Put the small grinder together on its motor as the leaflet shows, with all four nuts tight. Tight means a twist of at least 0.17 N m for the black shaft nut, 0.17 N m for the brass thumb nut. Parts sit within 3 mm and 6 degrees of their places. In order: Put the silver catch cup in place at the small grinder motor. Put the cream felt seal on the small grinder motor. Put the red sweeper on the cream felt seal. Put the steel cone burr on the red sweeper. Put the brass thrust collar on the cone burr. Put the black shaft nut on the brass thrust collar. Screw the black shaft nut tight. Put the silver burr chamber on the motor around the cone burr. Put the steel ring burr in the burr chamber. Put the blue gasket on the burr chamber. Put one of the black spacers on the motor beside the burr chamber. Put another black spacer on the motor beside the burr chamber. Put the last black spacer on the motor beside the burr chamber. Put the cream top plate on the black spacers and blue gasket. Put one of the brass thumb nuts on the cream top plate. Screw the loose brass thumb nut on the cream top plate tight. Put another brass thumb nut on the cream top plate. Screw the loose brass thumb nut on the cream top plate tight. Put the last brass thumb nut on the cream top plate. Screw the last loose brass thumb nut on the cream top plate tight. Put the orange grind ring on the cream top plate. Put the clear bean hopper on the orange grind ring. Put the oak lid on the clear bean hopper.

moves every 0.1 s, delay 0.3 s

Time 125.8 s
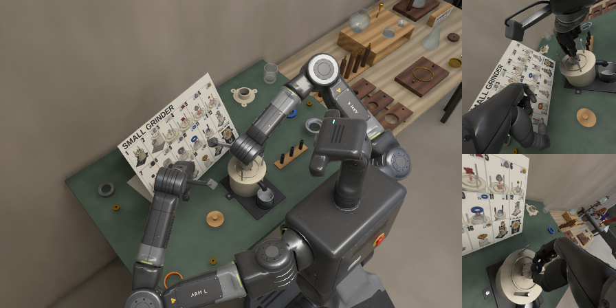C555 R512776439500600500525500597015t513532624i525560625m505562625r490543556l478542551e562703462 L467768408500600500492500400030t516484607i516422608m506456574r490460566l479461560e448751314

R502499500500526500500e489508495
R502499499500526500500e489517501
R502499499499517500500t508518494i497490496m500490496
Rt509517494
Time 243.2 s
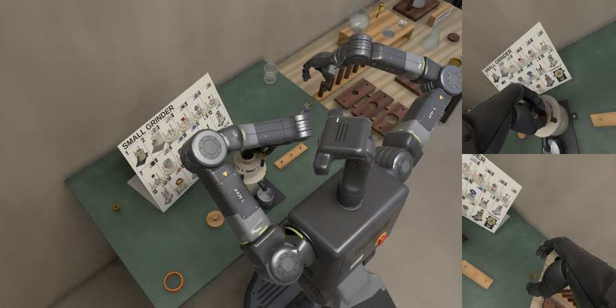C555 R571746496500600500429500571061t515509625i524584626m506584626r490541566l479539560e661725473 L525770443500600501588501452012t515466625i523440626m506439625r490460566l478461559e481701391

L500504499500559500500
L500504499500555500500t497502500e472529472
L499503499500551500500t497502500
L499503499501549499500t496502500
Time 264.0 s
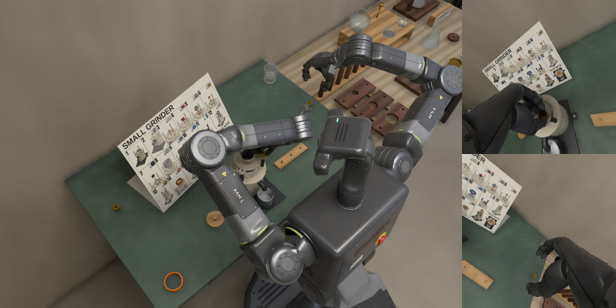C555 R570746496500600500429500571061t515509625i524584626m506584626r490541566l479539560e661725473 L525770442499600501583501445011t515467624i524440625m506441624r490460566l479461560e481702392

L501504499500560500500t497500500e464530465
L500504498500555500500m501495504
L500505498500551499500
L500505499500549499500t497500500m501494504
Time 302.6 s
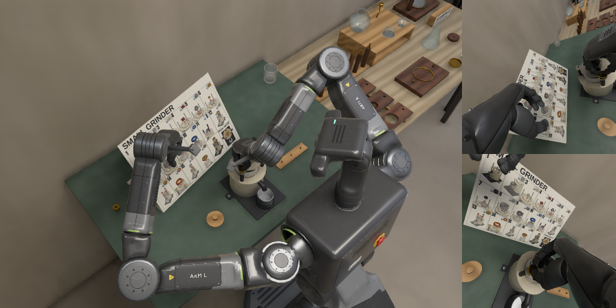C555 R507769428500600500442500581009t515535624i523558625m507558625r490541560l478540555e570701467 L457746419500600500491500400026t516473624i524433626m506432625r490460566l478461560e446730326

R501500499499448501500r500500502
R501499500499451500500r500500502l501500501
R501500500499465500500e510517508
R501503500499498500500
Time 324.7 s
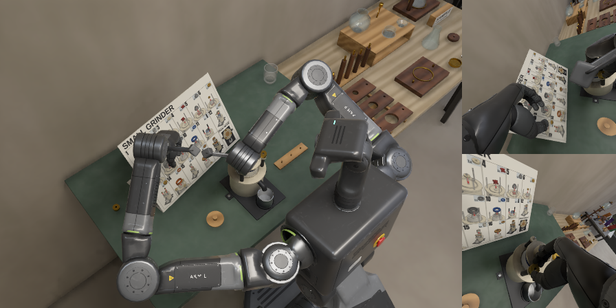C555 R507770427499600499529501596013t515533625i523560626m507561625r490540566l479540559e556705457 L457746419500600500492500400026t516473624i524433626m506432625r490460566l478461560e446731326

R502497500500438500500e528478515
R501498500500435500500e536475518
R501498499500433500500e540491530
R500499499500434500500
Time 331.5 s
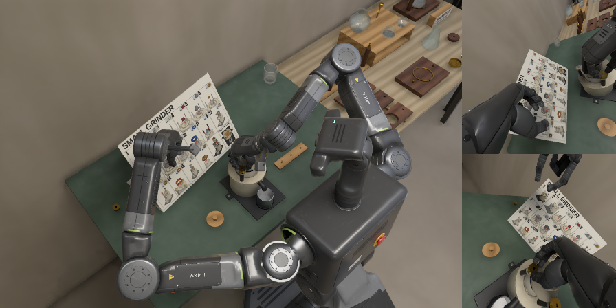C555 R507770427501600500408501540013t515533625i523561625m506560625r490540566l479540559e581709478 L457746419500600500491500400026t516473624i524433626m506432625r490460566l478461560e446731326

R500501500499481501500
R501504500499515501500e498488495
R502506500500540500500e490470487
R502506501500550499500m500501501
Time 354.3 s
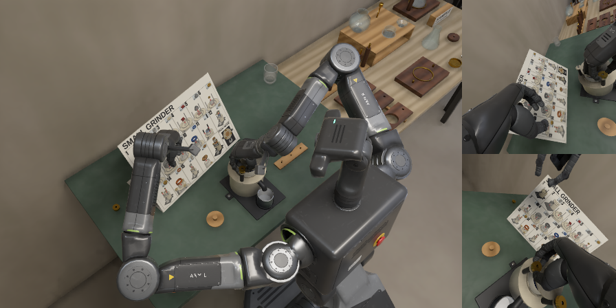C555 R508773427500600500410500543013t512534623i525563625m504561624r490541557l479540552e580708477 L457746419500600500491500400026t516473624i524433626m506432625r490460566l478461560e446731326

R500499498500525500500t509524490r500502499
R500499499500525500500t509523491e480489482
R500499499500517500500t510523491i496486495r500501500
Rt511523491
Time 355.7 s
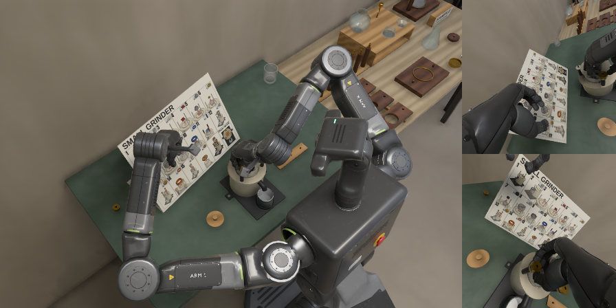C555 R508773427500600500430500572017t510532624i524565626m506562625r490543556l478542551e572704470 L457746419500600500491500400026t516473624i524433626m506432625r490460566l478461560e446731326

R502499501499445501500t503494500i499502500m500506500r500499503e542523530
R502499501499448501500t503496501i499500500m500503501r500498507l501498506e537517522
R502499501500451501500m500500501r500500504
R501499500500454501500r500500502l500500503
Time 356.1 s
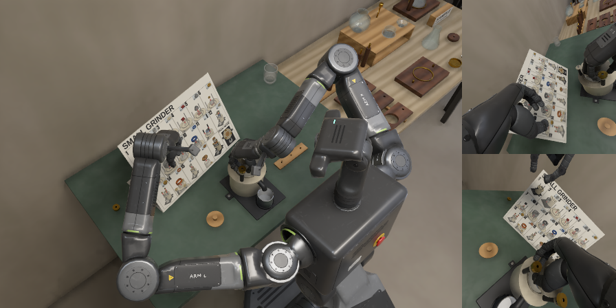C555 R508773427501600500409501542024t511529624i524568626m506566625r490543556l478541551e580708477 L457746419500600500491500400026t516473624i524433626m506432625r490460566l478461560e446731326

R500498500499463501500r500500502l500500502
R500498501499479501500m500499500
Rt501500500r500500502
Rr500500502l501500501
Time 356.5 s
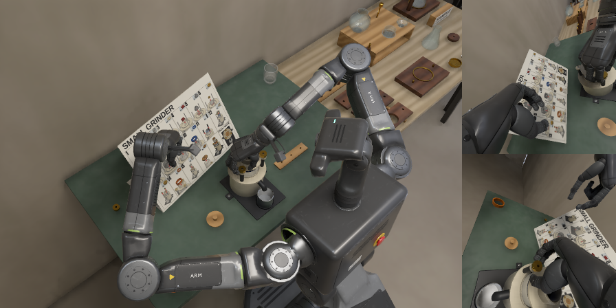C555 R508773427501600501403501476029t514525625i523568626m506569626r490541562l478539557e591716484 L457746419500600500491500400026t516473624i524433626m506432625r490460566l478461560e446731326

hold
Rt500504500i500497500m500497500r500499502
R502500500t500506500i500494500m500495500l500500501
Rt500506500m500495500
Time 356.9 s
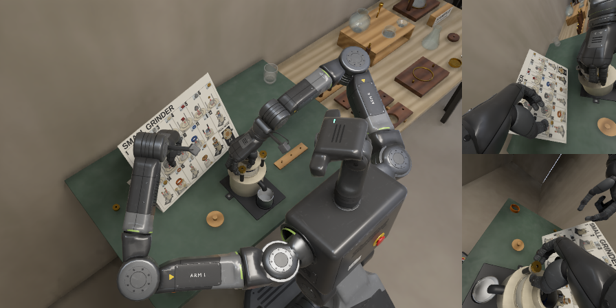C555 R508773427500600500409500459029t515525625i523568626m506568625r490541564l478539558e592719486 L457746419500600500491500400026t516473624i524433626m506432625r490460566l478461560e446731326

Rt500505500i500499500m500495500
Rt501508497i499495498m500496498r500500499l500500499
Rt502519493i499489496m500491496r500500497l500500497
Rt503526489i498484495m500487494l501500497
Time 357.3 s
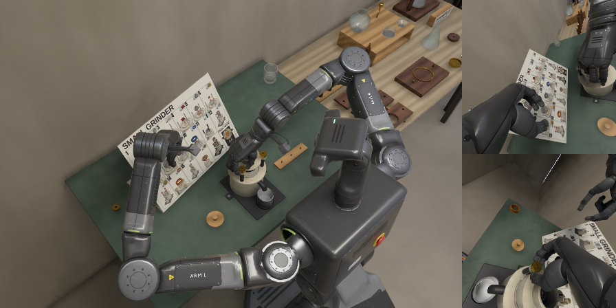C555 R508773427500600500409500459020t515530625i524565626m506565626r490540566l479539560e592719486 L457746419500600500491500400026t516473624i524433626m506432625r490460566l478461560e446731326

Rt503529487i498482494m499485493r500500497
R502499499500501500500t504532485i497481493m499484492r500500497l501501498
R502499499500511499500l501500498
R502499499500524499500t504525489i497484494m500487494r500500497l500500498
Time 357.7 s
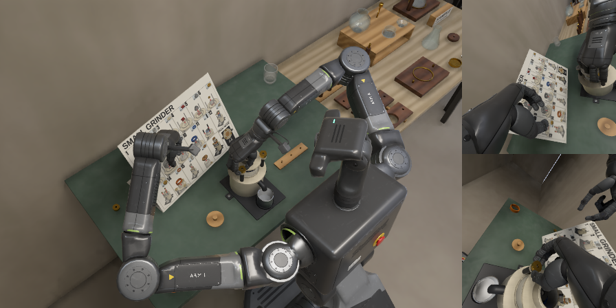C555 R508773427500600500409500459016t515533624i524565625m506563625r490540564l479539557e592719486 L457746419500600500491500400026t516473624i524433626m506432625r490460566l478461560e446731326

R502498499500533500500t504520492i497487496m500490495r500500497l500500498
R502498499501535500500t506522491i497487496m500488495l500500498e488475487
R502499500501536500500t509524491m499486494r500501497l500501498
R501499500501534500500t511524490i497487495m499484493l500501498
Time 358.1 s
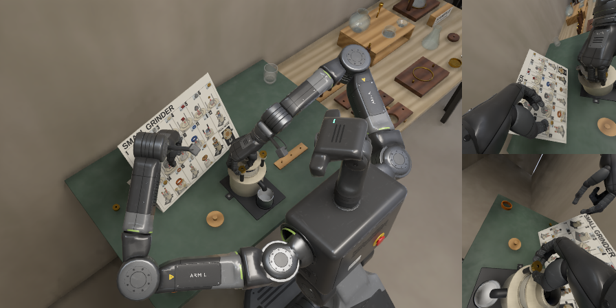C555 R508773427501600500403501477015t512534623i525563625m506564625r490540560l479540555e592717485 L457746419500600500491500400026t516473624i524433626m506432625r490460566l478461560e446731326

R501498501500524501500t513524490
R502498501500512501500t513523491i497488496m499485494r500501499l500501499
hold
Rt514523491m500488495r499501499l500501499
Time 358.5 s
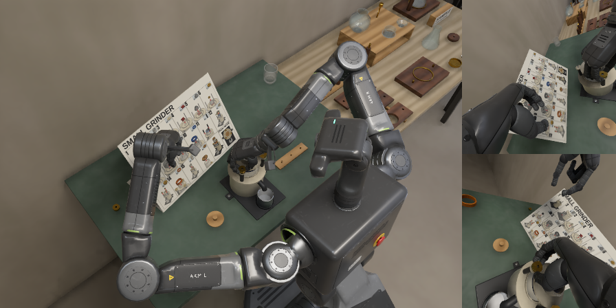C555 R508773427500600500402500522015t509534623i524562625m506564625r490541557l479541552e586708480 L457746419500600500491500400026t516473624i524433626m506432625r490460566l478461560e446731326

hold
R501498500500505499500t513522491m501489495r499501499
R501499500500514499500
R501499500501522500500t507521491m500489495
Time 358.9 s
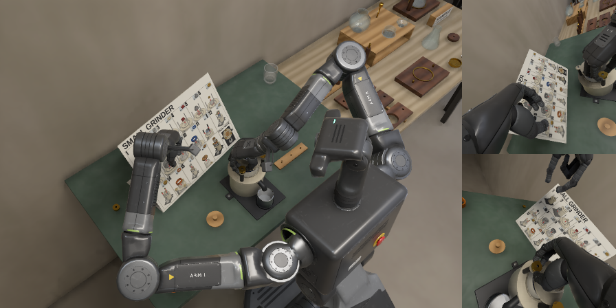C555 R508773427500600500404500527015t511534623i525563625m505563625r490542556l478542551e584707479 L457746419500600500491500400026t516473624i524433626m506432625r490460566l478461560e446731326

R501499500501526500500
R502499501501522500500t507523491i497487495m499487494r500501500e483488484
R502499501500513500500t508524490i497487495
hold
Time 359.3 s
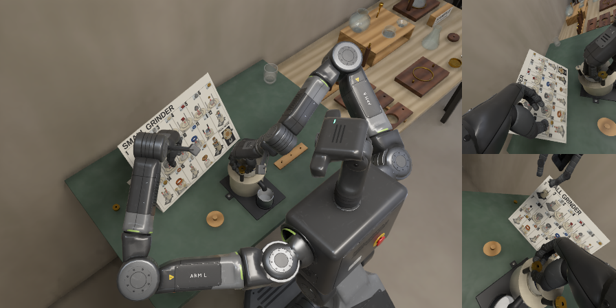C555 R508773427500600500409500541015t516534623i525563625m506564625r489542556l478542551e581705476 L457746419500600500491500400026t516473624i524433626m506432625r490460566l478461560e446731326

Rt510525489m500486493
hold
Rt509521492i497489496m500488495
Rt503508498i499496499m500495499
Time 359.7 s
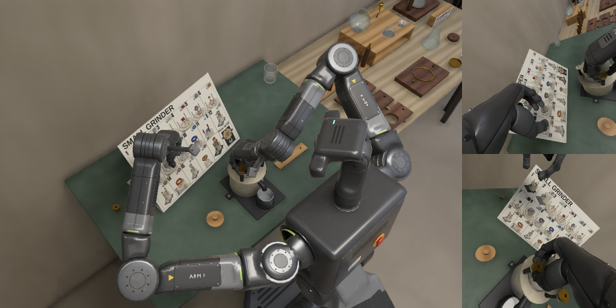C555 R508773426500600500419500558015t514534623i525562625m505564625r490543556l478542551e576703472 L457746419500600500492500400026t516473624i524433626m506432625r490460566l478461560e446731326

R502499502500500500500t500499500i500501500m499500500
Rt500499500m500501500
R502499501500498500500t500498500i499502500m500502500
R502499500500485500500t500498500i499501500m500503500
R502499500500470500500t500497500i500502500m500503500
R502499501500460500500m500501500
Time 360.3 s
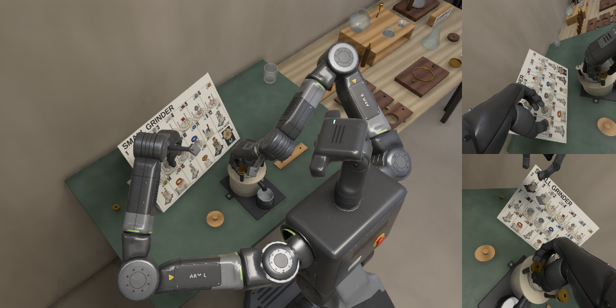C555 R508773427500600500419500558019t513531624i526565625m505565625r490543556l478542551e576703472 L457746419500600500491500400026t516473624i524433626m506432625r490460566l478461560e446731326

R502499501500456500500i500502499
R502499500499455500500i500501500e527520519
R501499500499457501500t501498500r500499502l500499501
R500498500499471501500
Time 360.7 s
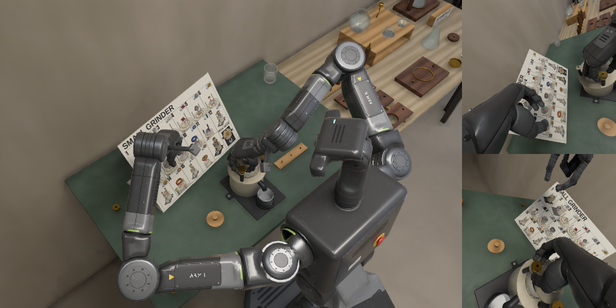C555 R508773427501600500403501522024t513528624i526567625m505568625r490543556l478542551e583707478 L457746419500600500491500400026t516473624i524433626m506432625r490460566l478461560e446731326

Ri499499500l501499502
R501499500500497501500i499500500m501501500r500500502l501498503
R502499500t501499501r501497504l501499505
R502499500i499501500r500498506
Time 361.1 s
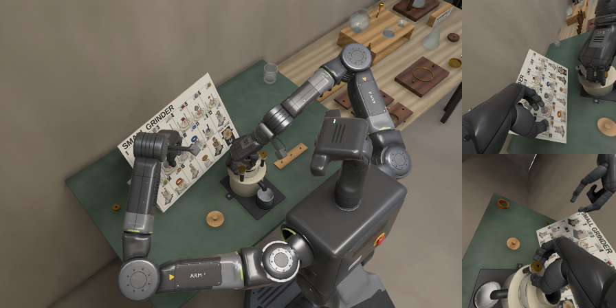C555 R508773427501600500403500477026t514527624i525568625m505567625r490542557l478541551e591714484 L457746419500600500491500400026t516473624i524433626m506432625r490460566l478461560e446731326

R502499500500500500500t501503501i499495500m500495500r500499506l500499505
R501499500500499500500t500505500m500495500
Rt500506500i500498500m500495500
Rt500505500i500501500m500501500r500500501
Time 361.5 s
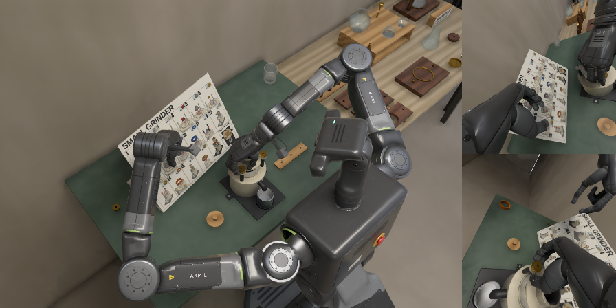C555 R508773427500600500403500474028t515526624i524568625m506568625r490540563l479540557e592715484 L457746419500600500491500400026t516473624i524433626m506432625r490460566l478461560e446731326

Rt500502499i500497499m500498499
Rt502515494i498489497m500491496r500500499l501501499
Rt503529487i497481494m499483493r500500497l501501497
Rt505537481i496477491m499479490
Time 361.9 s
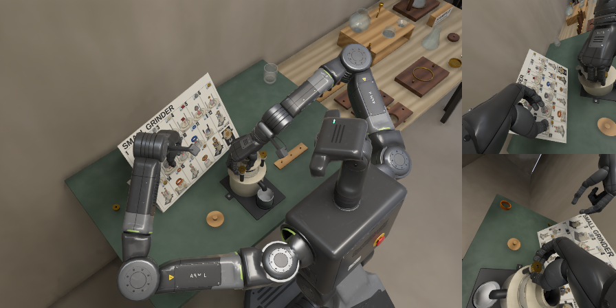C555 R508773427500600500404500473020t515531625i524566626m506565626r490540566l478539559e592715484 L457746419500600500491500400026t516473624i524433626m506432625r490460566l478461560e446731326

R502499500500506500500t505536482m499481491r500500497l501500497
R502499500500518500500r500500497l501500498
R502499499500529500500l500500498
R502499499500535500500r500500497l500500498
R502499500500535500500t509534483i499480492m499482491l500500498
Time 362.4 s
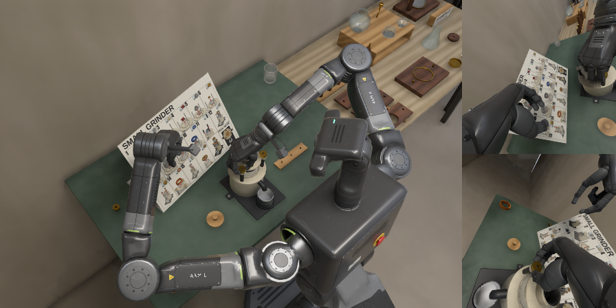C555 R508773427500600500403500475015t514533623i522564625m506562625r490540563l479540556e592715484 L457746419500600500491500400026t516473624i524433626m506432625r490460566l478461560e446731326

R502499501500535500500t512531485i499483493r500501497l500501498e477480481
R502498501501529500500t514530487i498485495m500483492l500501498
R502498500501518500500t514527488m502487494r500501498
Rt514525489m502489495r500501499l500501499
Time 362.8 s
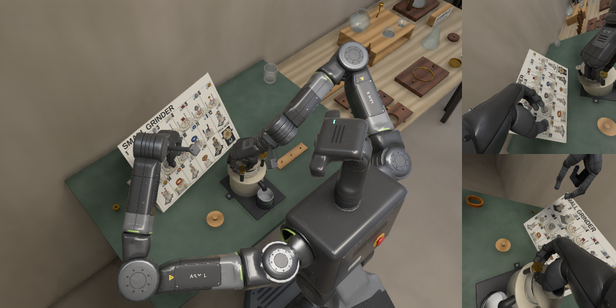C555 R508773427500600499401500516014t508534623i523562625m505563625r490540559l479540554e586709480 L457746419500600500491500400026t516473624i524433626m506432625r490460566l478461560e446731326

Rt515523491i496486495l500501499
Rt515521492m499490496r499501499
R502498498500501500500t515519493i496487495m499491496r499501499
R501498498500509499500t516519493
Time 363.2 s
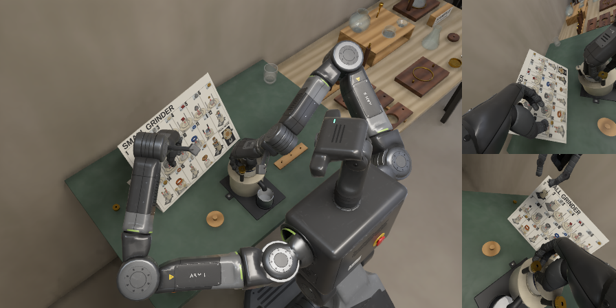C555 R508774427500600500409500542011t508536622i526563625m506561624r490541557l478541552e581704476 L457746419500600500491500400026t516473624i524433626m506432625r490460566l478461560e446731326

R501498498500518499500t516518493m500492496r500501499
R501498498500525500500t517519493i495486495
R501498499500526500500t518521492m500490496
R502499501500518500500t511526489i495484494m500486494
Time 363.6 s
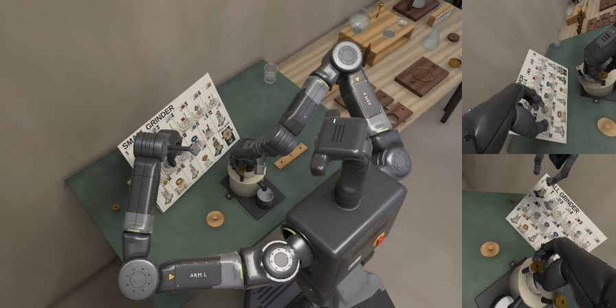C555 R508773427500600500412500548013t509534623i526563625m506561624r490542556l478542551e580704475 L457746419500600500491500400026t516473624i524433626m506432625r490460566l478461560e446731326

R502499501500508500500t510530486i496482493m500483492
hold
hold
Rm498485493
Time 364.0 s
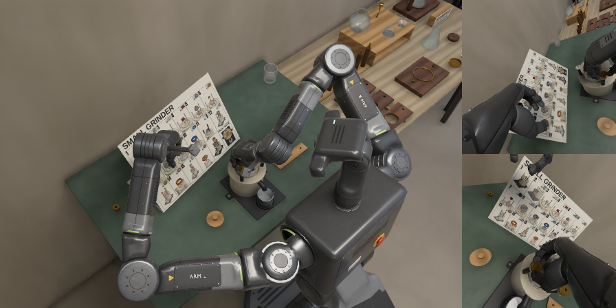C555 R508773427500600500427500569016t515533624i524563625m506563625r490543556l478542551e573701469 L457746419500600500491500400026t516473624i524433626m506432625r490460566l478461560e446731326

R501499499500501500500
Rt508525490i497485495m498488495
Rt503510497i499494498m500495498
R502499500500500500500t500499500i500501500m501500500
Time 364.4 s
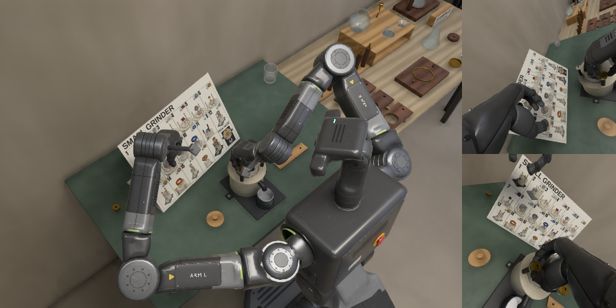C555 R508773427500600500428500570015t516533624i524563625m507562625r490543556l478542551e573701469 L457746419500600500491500400026t516473624i524433626m506432625r490460566l478461560e446731326

Ri500501500m501501500
R502499500500498500500t501498500i500502500m501501500
R502499500500482500500t501498500i500502500m500502500
R502499500500463500500t501496500i500504500m500504500e529512524
R502499501500450500500
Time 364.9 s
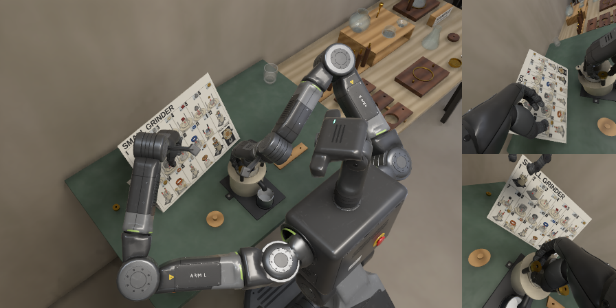C555 R508773427500600500429500570018t515531624i525565625m507564625r490543556l478542551e573701469 L457746419500600500491500400026t516473624i524433626m506432625r490460566l478461560e446731326

R502499501500447500500i500501500m501503499
R501499501499449501500e532521522
R501499501499452501500t500499500i499499500m500499500r500500503l500499504
R500498501499462501500m499499501r500499504l500499503
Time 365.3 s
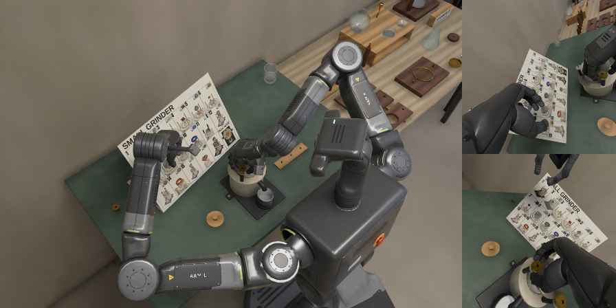C555 R508773427501600500411501545025t516528624i525568626m507567625r490543556l478542551e582705476 L457746419500600500491500400026t516473624i524433626m506432625r490460566l478461560e446731326

R500498500499479501500m498499501r500498507l501498506
hold
Rr500499505l501499504
Rr500500502
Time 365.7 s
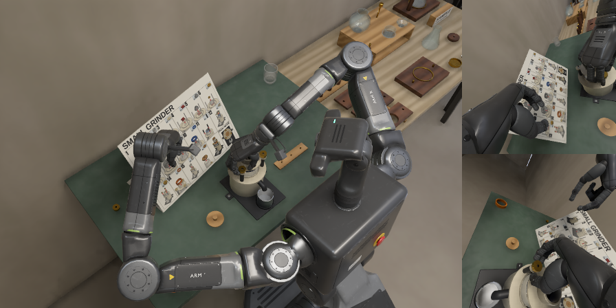C555 R508773427501600500403501475027t516526624i524568626m508569625r490542558l478541554e592713483 L457746419500600500491500400026t516473624i524433626m506432625r490460566l478461560e446731326

Ri500497500m500497500r500500503l500500502
R502500500t499503501i500494500m500495500
R502500500501499500500m500495500
Rt500504501i500499500m500499500
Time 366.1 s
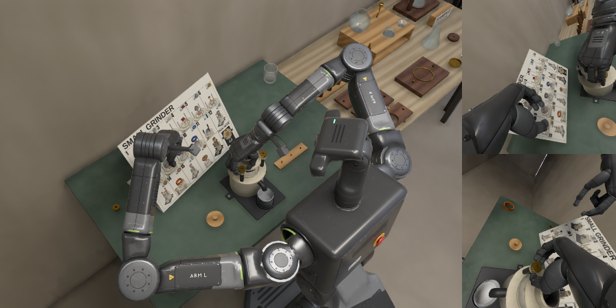C555 R508773427500600500405500469027t516526624i524568626m506568625r490540564l479539558e592714484 L457746419500600500491500400026t516473624i524433626m506432625r490460566l478461560e446731326

Rt500505500
Rt501508497i499494498m500495498r500500499l500500499
Rt502519493i498487496m500489495r500500497l501500497
Rt503527488i497482494m499483493
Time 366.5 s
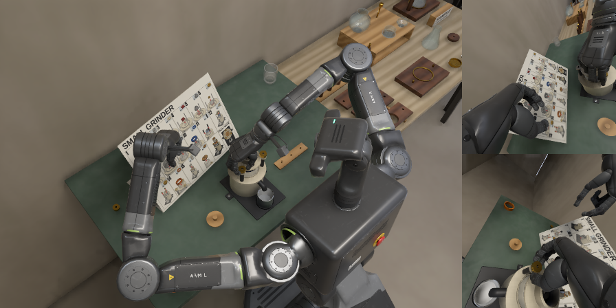C555 R508773427500600500405500468022t515528625i524565626m506565626r490540566l478539560e592714484 L457746419500600500491500400026t516473624i524433626m506432625r490460566l478461560e446731326

R502499500500502500500t504532484i496480492m499481491r500500497
R502498500500512500500t504534483i496479492m499481491r500500497l501500498e499487495
R502498500500525500500t504532485i497481493m500483492l501500498
R502498500500533500500t505530486r500500497l500500498
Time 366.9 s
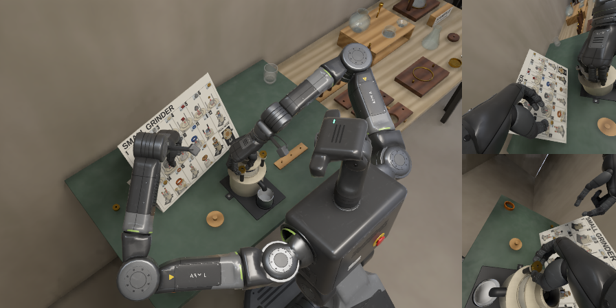C555 R508773427500600500405500468015t515534623i524563625m506563625r490540564l479539557e592714484 L457746419500600500491500400026t516473624i524433626m506432625r490460566l478461560e446731326

R502499501500534501500t507529486i497483493r500500497l500500498
R501498501500525501500t509525489i496486495m499485493l500500498
Rt511521491i497489496m498486494r500501497l500501498
Rt512520493i497490497l500501498
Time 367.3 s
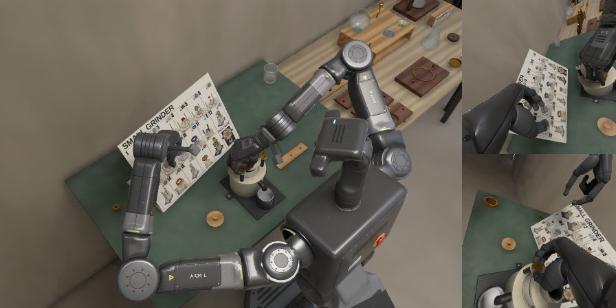C555 R508773427500600500400500499014t510534623i525561625m507565625r490540560l479539555e590709481 L457746419500600500491500400026t516473624i524433626m506432625r490460566l478461560e446731326

R502498502t513519493m499487495
Rr500501499l500501499
R502499501501505500500t512518494m500489496
R502499500501513500500i497488496r499501499l500501499
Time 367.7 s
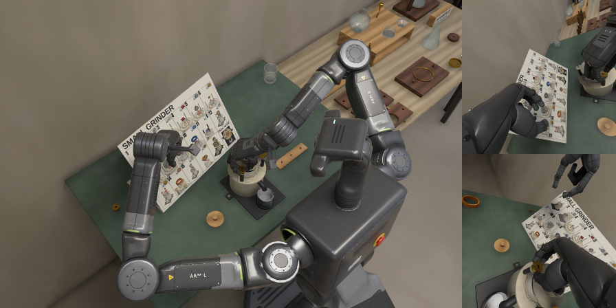C555 R508773427500600499401500515015t509534623i525562625m506564625r490541558l479540552e587706479 L457746419500600500491500400026t516473624i524433626m506432625r490460566l478461560e446731326

R502499499500520499500t512519493i497487495m499488495r499501499
R502498499500523499500
R502498498500520500500
R502498498500512500500t513521492i496485495m500492497r500501500
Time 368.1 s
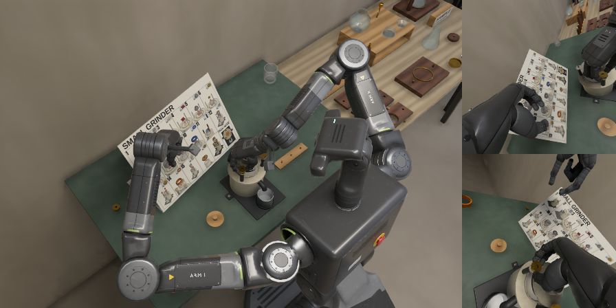C555 R508773427500600500403500524015t511533623i525563626m506563625r490542556l478541551e586705478 L457746419500600500491500400026t516473624i524433626m506432625r490460566l478461560e446731326

Rt514521492
Rt515522491i495484494
Rt516521492
R501498498500502500500t516520492i495485494
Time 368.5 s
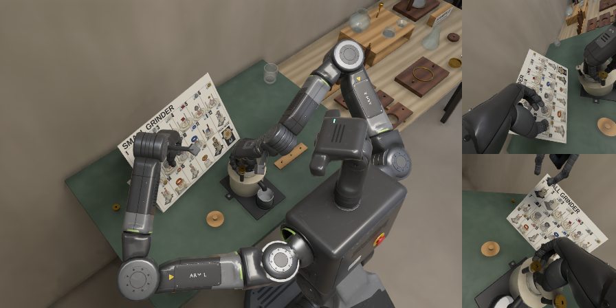C555 R508773427500600500410500544013t510534623i526563625m506561624r490543556l478541551e581702474 L457746419500600500491500400026t516473624i524433626m506432625r490460566l478461560e446731326

R501498498500509500500e492493491
R501498498500517500500t516519493i496485495m500493497
R501498498501522500500
R502499500501523500500t509522491i497483494m500490495
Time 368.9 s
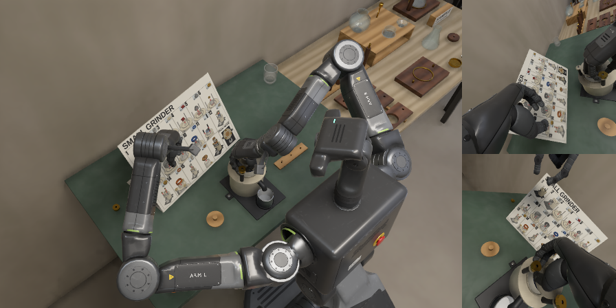C555 R508773427500600500411500546014t510534623i525564626m506561624r490543556l478541551e581702474 L457746419500600500491500400026t516473624i524433626m506432625r490460566l478461560e446731326

R502499500500517500500t508524491m500488495
Rt499519493i497484494m500486494
Rt497519493i496484494m500484494
Rt496519492
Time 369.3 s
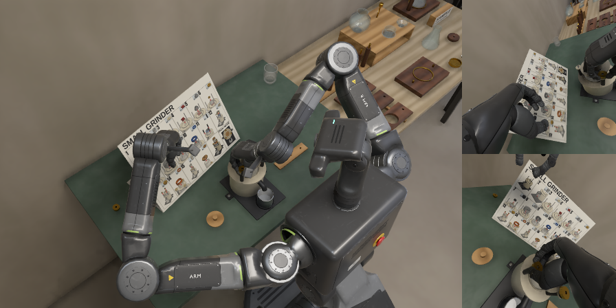C555 R507773426500600500426500567011t525537622i524561625m506563625r490543556l478541551e575699468 L456746419500600500492500400026t516473624i524433626m506432625r490460566l478461560e446731326

Rt496519493m499485494
Rt497511496i499491497m499492497 L496502499500499501500t499505500i500495500m500496500
R504499501500500500500t500501500i501499500m500499500 L485508498t499506500i500494500m500494500
Rt501499500i501501500m501501500 L471516498m500495500
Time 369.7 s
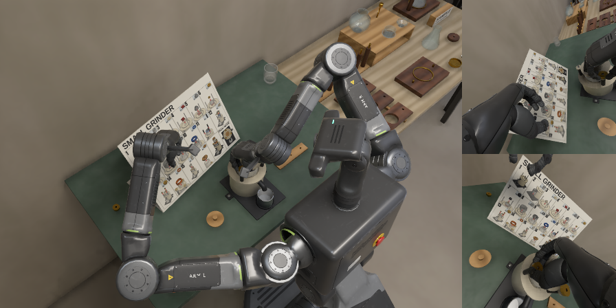C555 R507773426500600500429500570011t524536623i523561625m506563625r490543556l478541551e573698467 L457746419500600500492500400026t516473624i524433626m506432625r490460566l478461560e446731326

Rt500499500i499501500m501501500 L460522497500499500500
R503495502t499498499i499501499m500502499 L453525496500498500500t500501500
R503485501t499498499i499501499m500502499 L451526495500498500500e500509495
R507476506500498500500t499497500i499501499m500503500 L452526495500498500500e500508497
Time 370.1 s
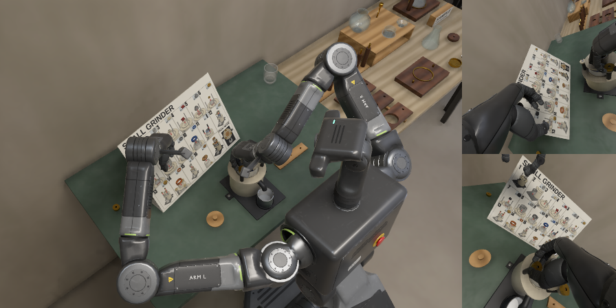C555 R508773426500600500429500570014t525535623i525563626m506565626r490543556l478541551e574698467 L451749418500600500492500400036t515479624i524427626m506427625r490460566l478461560e446732325

R515475517500495500500m500501500 L452527495500498501500e499508502
R525482528500493500500t496496501i500501500r500498503l500499504 L453527496500498501500e499509504
R531490537500491500500t493496501i500501500r500499503l500499503 L453527497
R535496541500490500500t493496501r500498507l501498506 L456530497500498501500
